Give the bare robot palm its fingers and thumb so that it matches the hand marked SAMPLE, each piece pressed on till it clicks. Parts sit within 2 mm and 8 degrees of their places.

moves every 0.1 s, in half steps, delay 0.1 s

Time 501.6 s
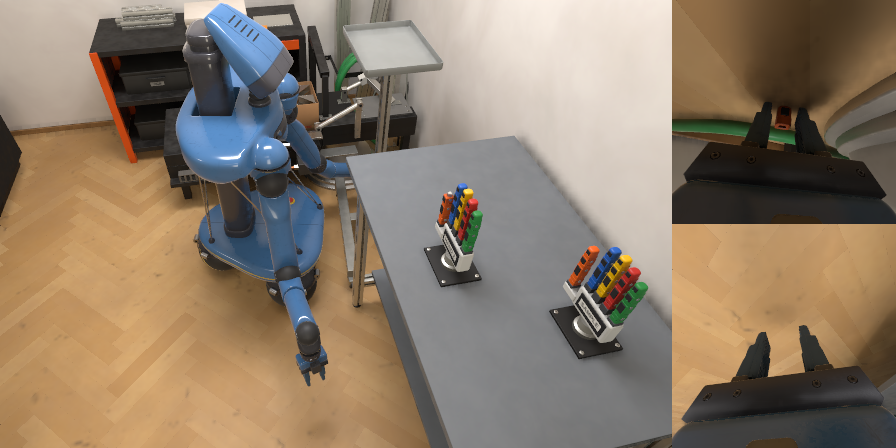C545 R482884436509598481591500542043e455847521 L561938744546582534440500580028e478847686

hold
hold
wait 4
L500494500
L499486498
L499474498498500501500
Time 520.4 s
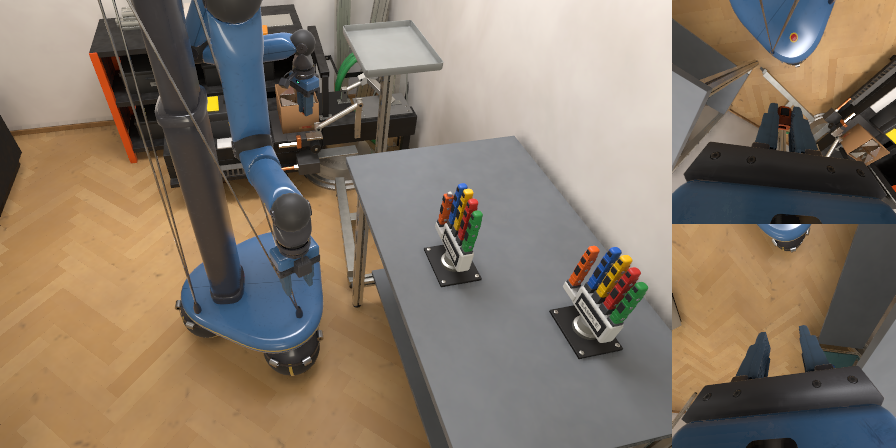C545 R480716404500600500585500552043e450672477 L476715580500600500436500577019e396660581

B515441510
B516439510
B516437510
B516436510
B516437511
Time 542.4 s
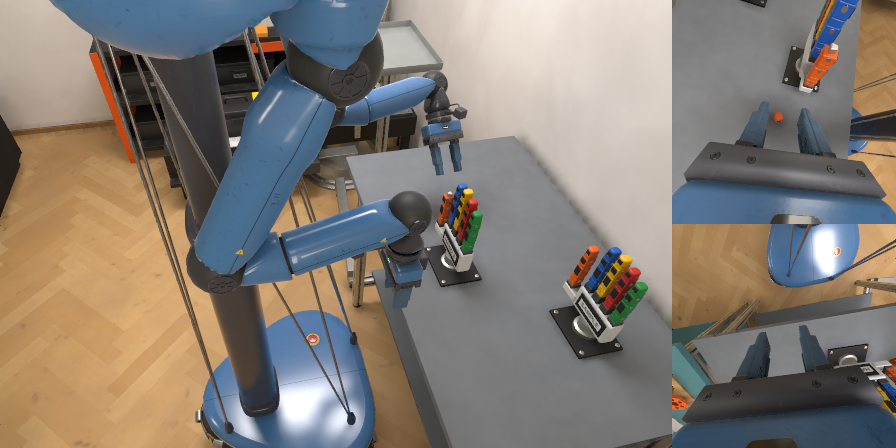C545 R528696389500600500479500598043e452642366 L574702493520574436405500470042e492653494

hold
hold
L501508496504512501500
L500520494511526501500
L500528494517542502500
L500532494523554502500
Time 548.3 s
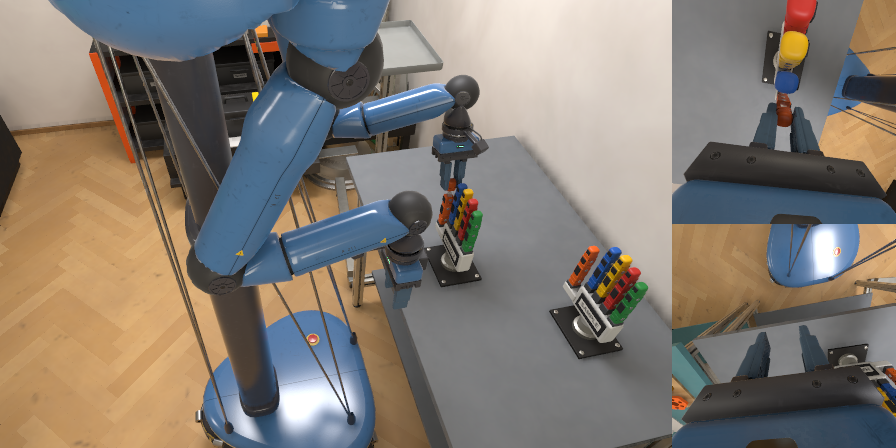C545 R528695389500600500479500598043e452642366 L568691466504598480402500479023e489654484

hold
hold
L501508498
L503516495
L503516497
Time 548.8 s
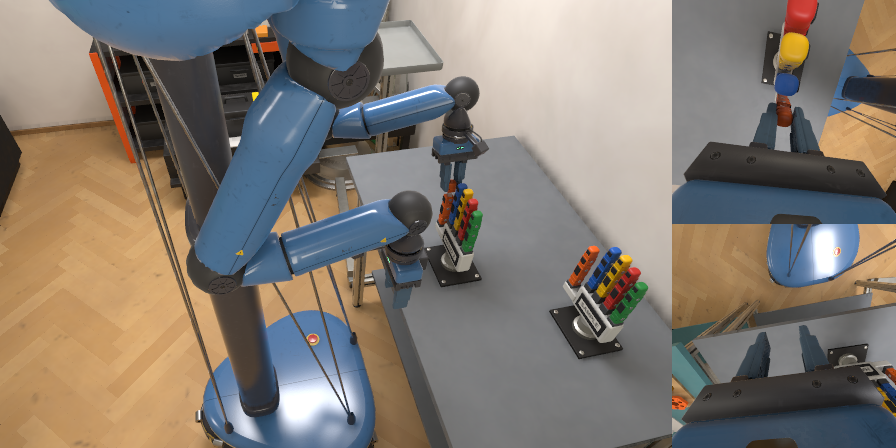C545 R528695389500600500479500598043e452642366 L569692466504598480402500479023e489654484

L502514499
L499508502
L495506503
L497504497
L498502494500500500500
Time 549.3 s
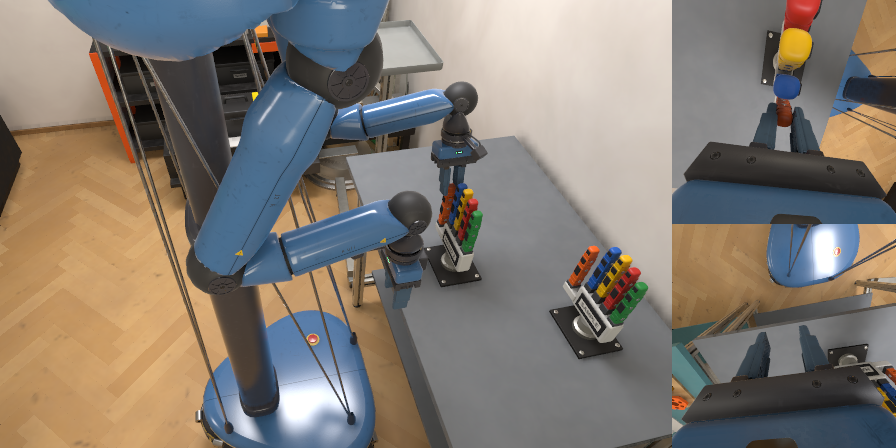C545 R528695389500600500479500598043e452642366 L569694465504598480402500479023e488654484

L499506498
L500510500
L500508500
hold
hold
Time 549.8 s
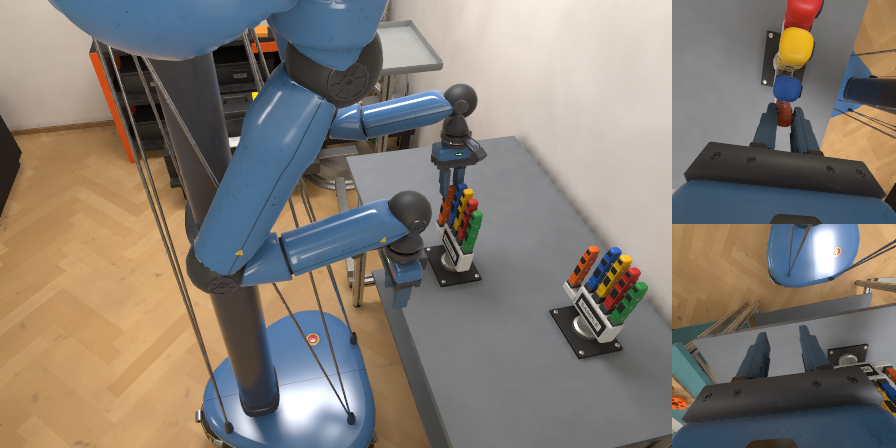C545 R528695389500600500479500598043e452642366 L569695465505598480402500479023e488654484

hold
L500514500
L499520498
hold
hold
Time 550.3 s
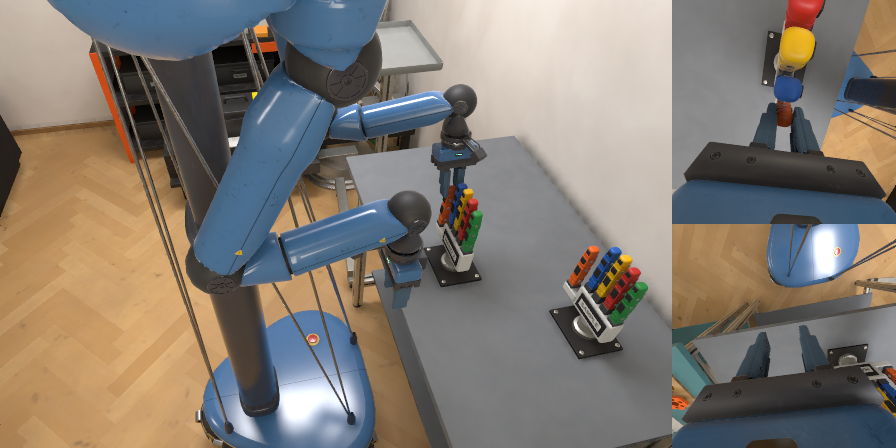C545 R528695389500600500479500598043e452642366 L569696465506598479402501479023e488654484

L498506499
L498496501
L498494501
hold
hold
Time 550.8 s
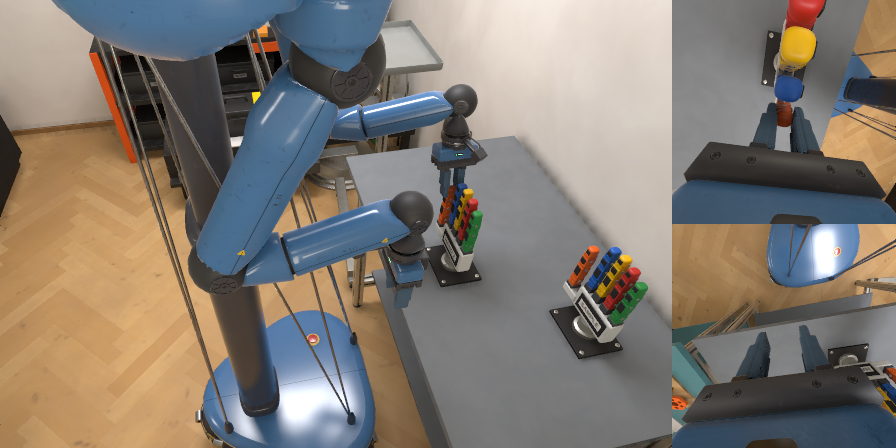C545 R529695389500600500479500598043e452642366 L569696465505598479402500479023e488654484

L498494499501500502520
L498494499501500502500
hold
hold
L500498500
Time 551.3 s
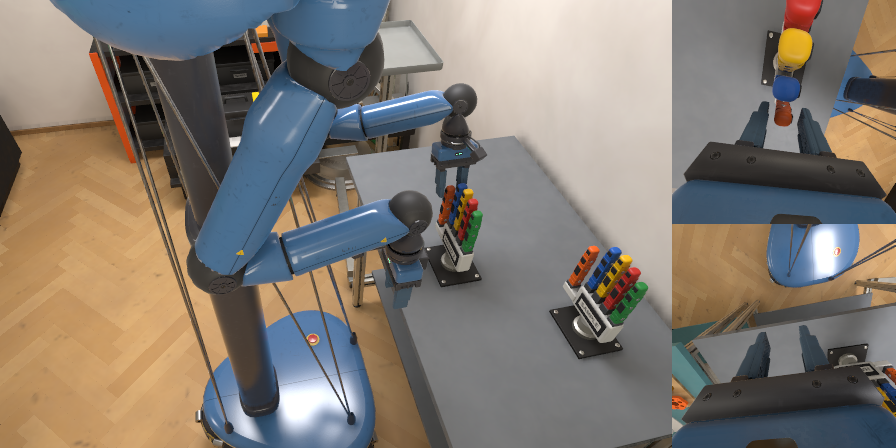C545 R528695389500600500479500598043e452642366 L569695465505598480402500479043e488654484

hold
L499496502500500500518
L493478504
L482458503
L453454494
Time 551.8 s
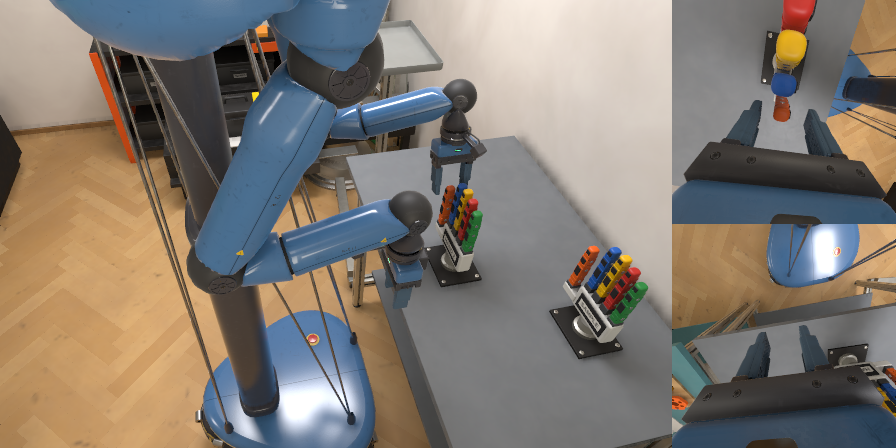C545 R528695389500600500479500598043e452642366 L567690466505598480402500479061e487654484

L423462481
L400480466
L393500456
L404510451
L423512452
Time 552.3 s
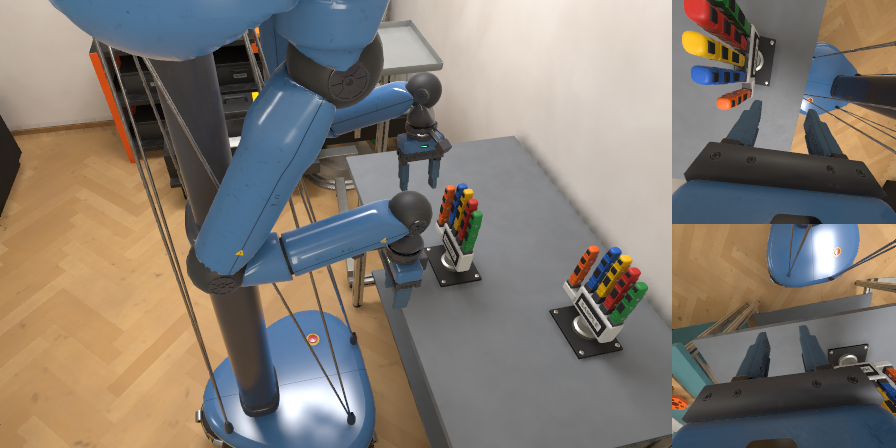C545 R528695389500600500479500598043e452642366 L542686456505598480402501479061e466655487

L449512464
L471508477
L487504489
hold
hold
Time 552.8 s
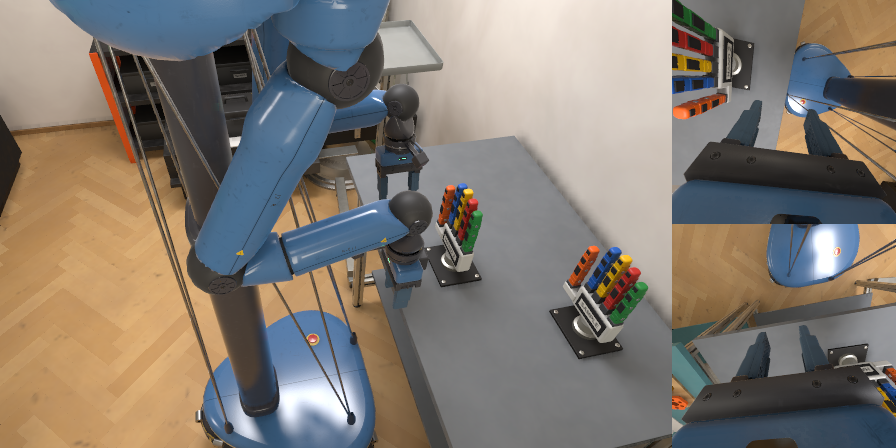C545 R528695389500600500479500598043e452642366 L534687451505598480402500479061e461654491

hold
L499500498
hold
hold
hold
hold
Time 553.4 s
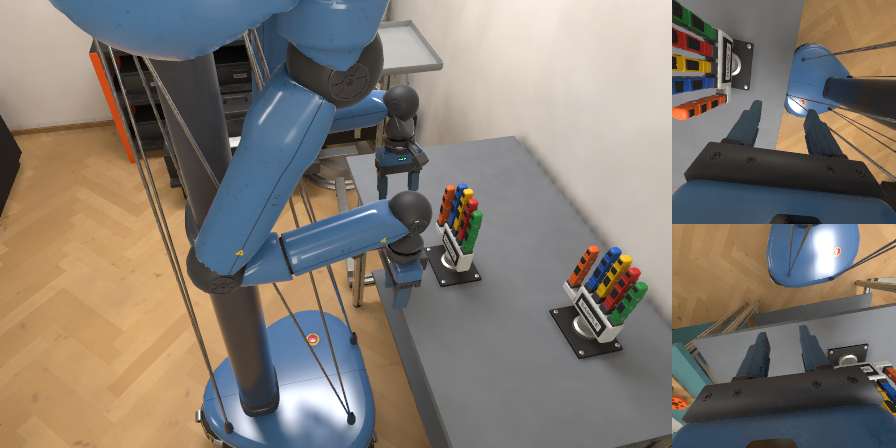C545 R528695389500600500479500598043e452642366 L534687451505598480402500479061e461654491

hold
hold
hold
hold
hold
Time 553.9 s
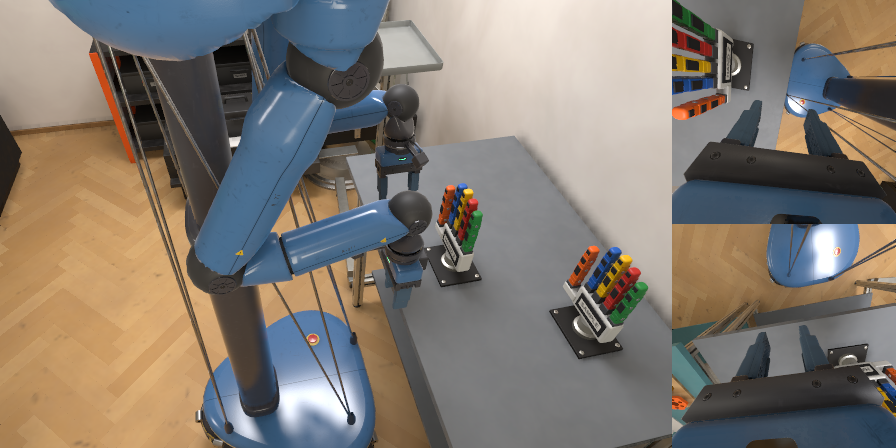C545 R528695389500600500479500598043e452642366 L534687451505598480402500479061e461654491

done
